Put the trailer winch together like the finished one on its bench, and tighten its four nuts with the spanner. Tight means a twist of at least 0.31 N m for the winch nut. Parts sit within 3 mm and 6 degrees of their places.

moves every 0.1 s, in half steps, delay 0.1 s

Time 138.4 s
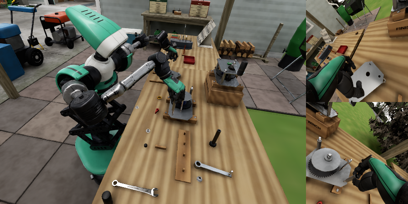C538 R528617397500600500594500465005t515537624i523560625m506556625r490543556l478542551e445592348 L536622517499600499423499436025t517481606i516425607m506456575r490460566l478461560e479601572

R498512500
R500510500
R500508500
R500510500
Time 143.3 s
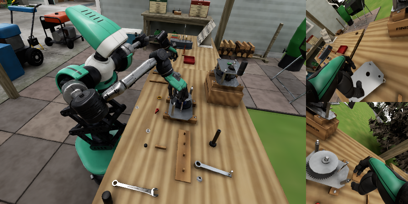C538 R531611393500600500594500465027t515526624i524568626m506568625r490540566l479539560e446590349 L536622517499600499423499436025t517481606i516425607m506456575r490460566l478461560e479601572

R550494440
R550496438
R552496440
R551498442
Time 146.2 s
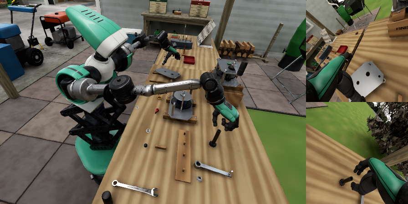C538 R572618357500600500594500465029t515525624i524569626m507569626r490540566l479539560e469592379 L536622517499600499423499436096t515535608i521371607m504373610r487373607l468378587e479601572

R500504500
R500508500
R498516500
R498524500
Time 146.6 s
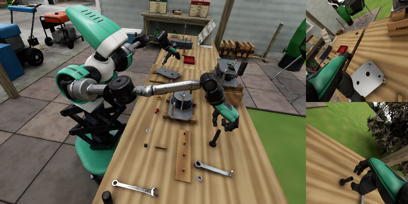C538 R572619357500600500594500465029t515525624i524569626m507569626r490540566l479539560e469593378 L536622517499600499423499436096t515536606i521371607m504370608r487369604l470377586e479601572

R500532500
R500534500
R500532502
R498524500
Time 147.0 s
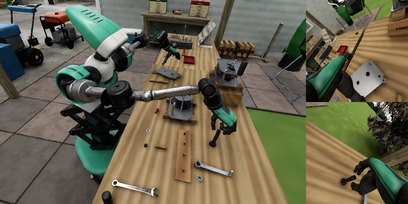C538 R572625357500600500594500465029t515525624i524569626m507569626r490540566l479539560e468596373 L536622516499600499423499436096t515536606i521371607m504370608r487369604l470377586e479601572

R500514500
R500508500
R500504500
hold
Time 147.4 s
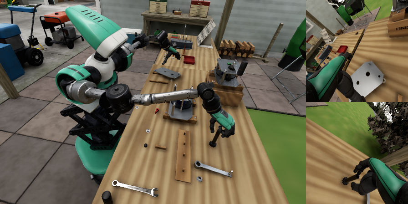C538 R573629357500600500594500465029t515525624i524569626m507569626r490540566l479539560e467598371 L536622516499600499423499436096t515536606i521371607m504370608r487369604l470377586e479601572

hold
Ri500499500m500499500
hold
Rt500503501i500497500m500497500
Rt501504500m500497499
Rt500501500
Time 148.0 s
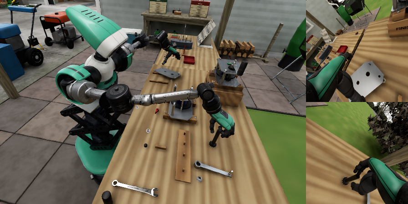C538 R572629357500600500594500465027t515525624i524568626m506568626r490540566l479539560e467598371 L536622517499600499423499436096t515536606i521371607m504370608r487369604l470377586e479601572

Rt500501500
Ri500499500
Rt501506499i500497499m500498500l500500499
Rt500503500i500497500l501500500
Rt500505499i500497500l500500499
Rt500499500i500500501l500500501
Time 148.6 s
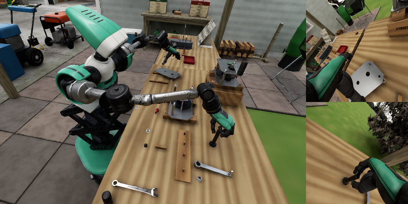C538 R572629357500600500594500465018t515531624i524564625m506564625r490540566l479539559e467598371 L536622517499600499423499436096t515536606i521371607m504370608r487369604l470377586e479601572

Rt500501500i500499500
Rt500506499i499497499m500497499r500500499l500500499
Rt500501500i500498499m500497500r500500501l501500500
Rt500503499i500497499m500498500r500500499l500500499
Rt501507498i500495499m500498499r500500497l500501498
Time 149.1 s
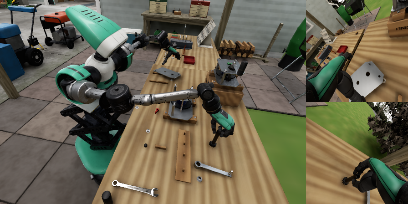C538 R572629357500600500594500465012t515534624i523561625m506561624r490540566l479539559e467598371 L536622517499600499423499436096t515536606i521371607m504370608r487369604l470377586e479601572

Rt500504499i500497500m500499500l500500497
Rt500504499i499497499r500500497l501500497
Rt500505499i499496499m500498500r500500497l501501498
Rt501507498i499495499m500497499l501501498
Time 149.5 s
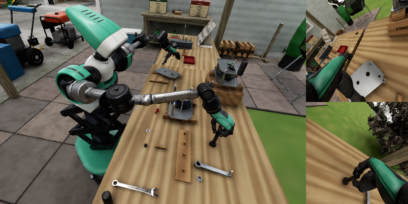C538 R572629357500600500594500465010t515535623i524560625m506561625r490540562l479539556e467598371 L536622517499600499423499436096t515536606i521371607m504370608r487369604l470377586e479601572

Rr500500497l500500498
Rt501509497i499494498m499497498l500500498
Rr500501497l500500498
Rt501508498i499494498m500497499l500501498
hold
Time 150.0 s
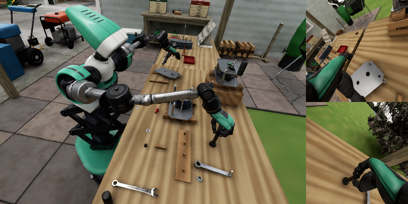C538 R573629357500600500594500465008t515536623i524559625m506559624r490540558l479540553e467598371 L536622517499600499423499436096t515536606i521371607m504370608r487369604l470377586e479601572

Rr499501499l500501499
hold
R500498500
R498492500r500501499
R498484502
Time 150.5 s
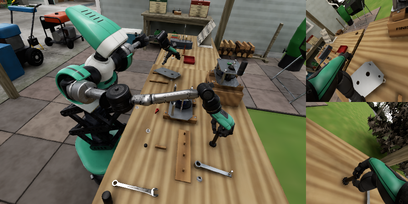C538 R572629357500600500594500465009t515535624i524559625m506559624r490542557l478541551e467598371 L536622517499600499423499436096t515536606i521371607m504370608r487369604l470377586e479601572

R496472501
R489466502
R475462502t502509497i499493498r500501499
R459466501t502511497m500496499
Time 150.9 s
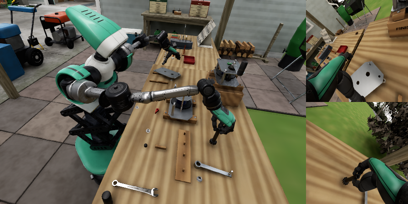C538 R571624357500600500594500465009t515535624i524559625m506559624r490542556l478541551e467596371 L536622517499600499423499436096t515536606i521371607m504370608r487369604l470377586e479601572

R443472500t502512496i499492497m500495498
R435478500t502513496i498492497
R435478500t502514495i498491497m499494497
R437476501
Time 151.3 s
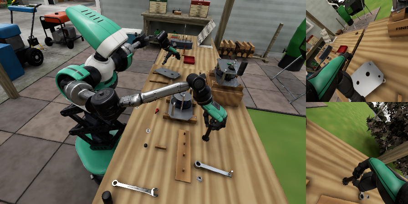C538 R560618357500600500594499465008t515536624i524558625m507559624r490543556l478541551e457595358 L536622516499600499423499436096t515536606i521371607m504370608r487369604l470377586e479601572

R437476501
R435476500
R435476500
R435476502
